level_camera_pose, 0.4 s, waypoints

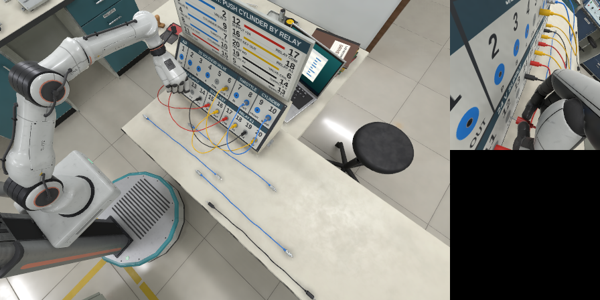R -263 814 633, -17 99 2, 67 13 -73, 0, tips 25 52 155, 26 79 157, 9 64 89, -14 61 79, -32 60 72. Base. Camera 892, -4 93 36, 100 5 0
R434704408483599502567513427000t500500500i500500500m500500500r500500500l500500500 B500500500

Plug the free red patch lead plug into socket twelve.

R435704409t502511495i502490495m500500501r500500499
